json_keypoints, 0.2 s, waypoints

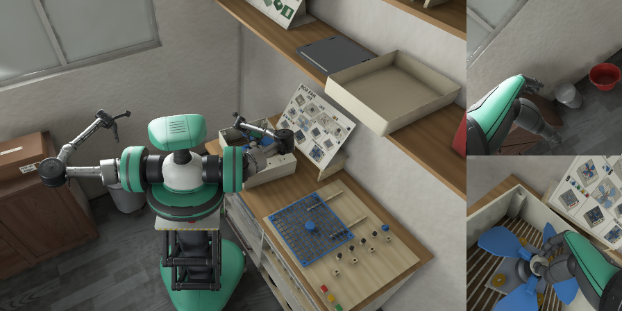R 518 -317 882, 1 2 -100, 38 -92 -2, 16, tips 24 35 122, 24 63 124, 6 69 126, -10 43 56, -22 42 51. L 367 405 1095, 0 0 -100, -91 -42 0, 96, tips 15 12 123, 21 -106 124, 4 -106 125, -13 -107 122, -28 -104 102. Base. Camera -842 -217 2271, 67 1 -74, 1 -100 -1
{"right": {"points": [517.2, -319.6, 1002.1, 511.6, -300.4, 882.4, 525.3, -333.3, 881.8], "thumb": [23.9, 35.3, 122.4], "index": [23.5, 62.9, 124.2], "middle": [5.6, 68.9, 125.8], "ring": [-10.1, 42.6, 56.0], "little": [-21.9, 42.0, 50.8]}, "left": {"points": [366.4, 404.7, 1214.9, 314.0, 380.3, 1094.8, 419.0, 429.5, 1095.0], "thumb": [15.1, 12.0, 123.1], "index": [21.1, -105.7, 124.2], "middle": [4.0, -106.2, 125.3], "ring": [-12.5, -106.9, 121.5], "little": [-28.1, -104.4, 102.2]}, "base": [0.0, 0.0, 0.000]}

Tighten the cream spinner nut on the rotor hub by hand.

{"right": {"points": [515.3, -320.3, 1006.8, 509.2, -300.5, 887.1, 523.8, -334.6, 886.5], "thumb": [23.7, 34.7, 122.4], "index": [23.8, 63.5, 124.1], "middle": [5.6, 69.8, 125.7], "ring": [-10.2, 42.8, 55.9], "little": [-21.2, 41.1, 51.5]}, "left": {"points": [365.0, 404.6, 1215.6, 312.8, 380.2, 1095.4, 417.8, 429.4, 1095.8]}}
